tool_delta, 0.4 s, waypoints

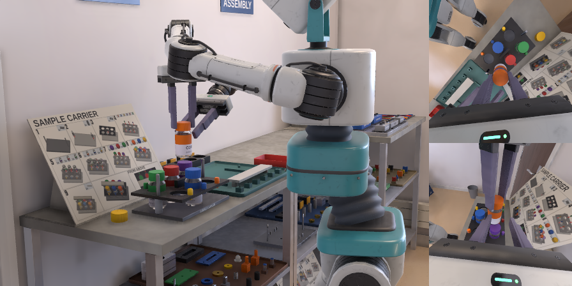R -83 252 1641, -49 50 -72, -83 -1 56, 51. L -93 220 1590, 0 100 0, -93 0 -37, 42. Base. Camera 446, 0 17 99, 100 2 0

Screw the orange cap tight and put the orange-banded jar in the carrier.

R451553485467499520500 L507490499500500412490 B500500500
